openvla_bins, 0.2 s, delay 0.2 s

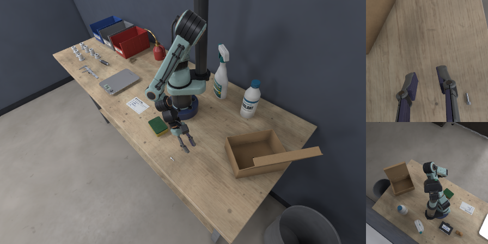R 24 94 698, 45 78 44, -66 62 -43, 27. Camera 701, -8 -63 -77

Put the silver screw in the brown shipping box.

109 131 139 129 132 133 75
